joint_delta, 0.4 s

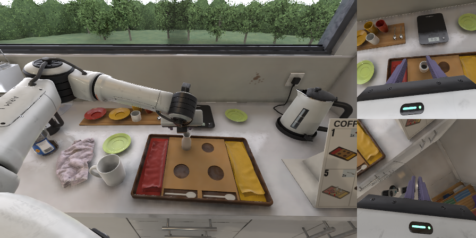R joints 67 77 -57 140 86 -99 78, 326 -302 148, 14 -5 -99, -31 -95 0, 10. L joints 96 40 -103 114 -127 87 -76, 544 219 131, 54 27 -80, 44 -90 0, 66. Torso joints 396. Base. Head 26 39. Camera 147 37 527, 70 34 -63, 44 -90 0

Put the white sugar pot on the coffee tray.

L511627494496494444407497 B500500500
